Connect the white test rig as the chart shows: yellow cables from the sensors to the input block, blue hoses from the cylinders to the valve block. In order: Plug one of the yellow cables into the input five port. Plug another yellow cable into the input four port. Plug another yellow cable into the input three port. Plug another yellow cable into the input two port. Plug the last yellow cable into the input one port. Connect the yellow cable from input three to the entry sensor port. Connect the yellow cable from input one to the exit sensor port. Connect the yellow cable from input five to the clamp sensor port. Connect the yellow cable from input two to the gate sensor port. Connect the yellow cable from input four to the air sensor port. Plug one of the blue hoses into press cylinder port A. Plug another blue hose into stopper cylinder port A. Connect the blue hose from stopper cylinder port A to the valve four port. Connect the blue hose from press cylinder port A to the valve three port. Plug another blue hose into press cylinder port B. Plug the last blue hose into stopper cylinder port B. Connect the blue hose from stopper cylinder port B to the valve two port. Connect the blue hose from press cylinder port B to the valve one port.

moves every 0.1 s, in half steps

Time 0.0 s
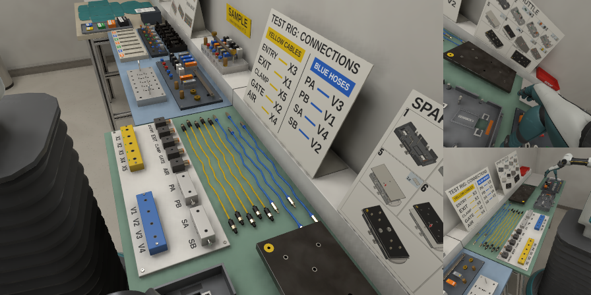C539 R514610265500600500597500523096t515488623i521606624m504606625r487607622l472604602e410552260

R497496503
B499501503
B498505510
B496511520
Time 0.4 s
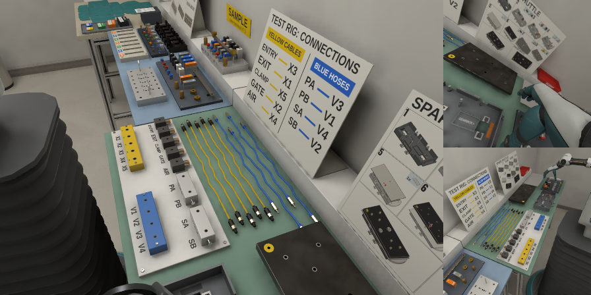C539 R515610268500600501597500525096t515488623i521606624m504606625r487607622l472604602e411553261

B494516531
B491521541
B489525549
B487530558
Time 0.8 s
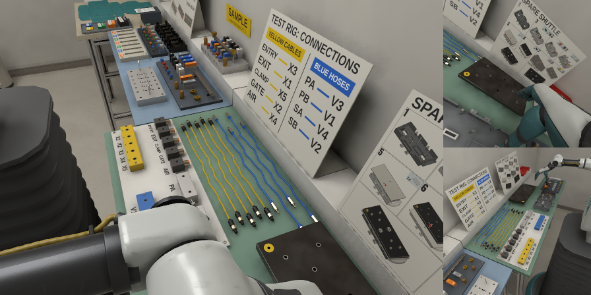C539 R522610296500600500593500537096t515488623i521606624m504606625r487607622l472604602e419552273

B485533566
B484535572
B482538578
B481540580
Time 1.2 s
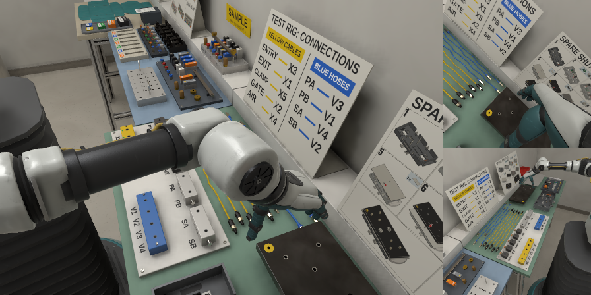C539 R527610342500600500583500556096t515488623i521606624m504606625r487607622l472604602e430553298

B480541583
B481541583
B481542584
B481541581
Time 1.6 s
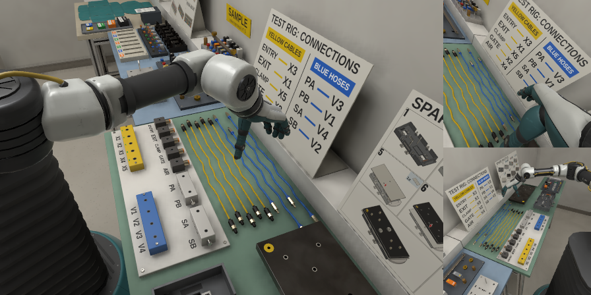C539 R519610395500600500567500574096t515488623i521606624m504606625r487607622l472604602e436553328

B481539578
B483537574
B485533568
B486530561
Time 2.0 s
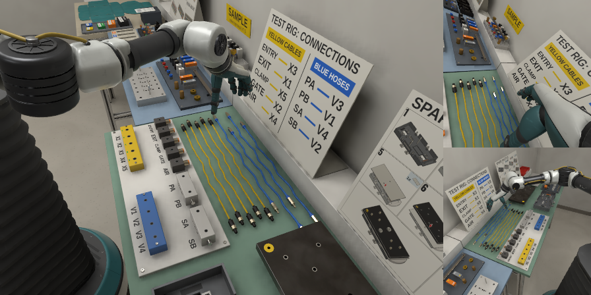C539 R502610438500600500550500587096t515488623i521606624m504606625r487607622l472604602e435553357

B488527554
B490523545
B492518535
B495512525
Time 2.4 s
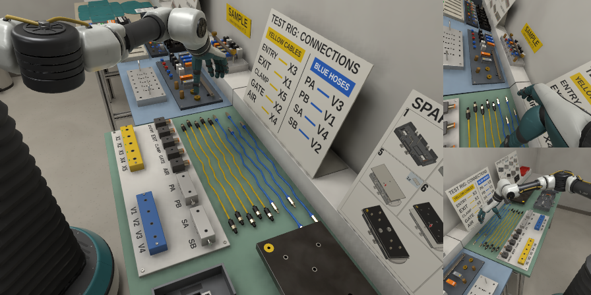C539 R488610461500600500539500592096t515488623i521606624m504606625r487607622l472604602e431553374

B497507515
hold
hold
hold
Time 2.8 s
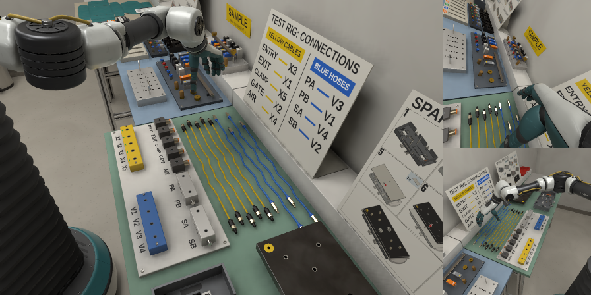C539 R486610464499600500538500593096t515488623i521606624m504606625r487607622l472604602e430553377

hold
hold
hold
hold
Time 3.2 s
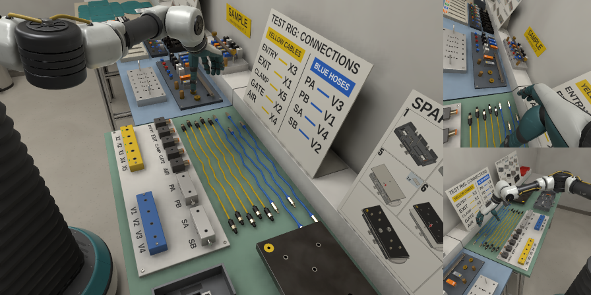C539 R486610464500600500537500593096t515488623i521606624m504606625r487607622l472604602e430553377

hold
hold
R496488499e500498500
R496474499e498490499
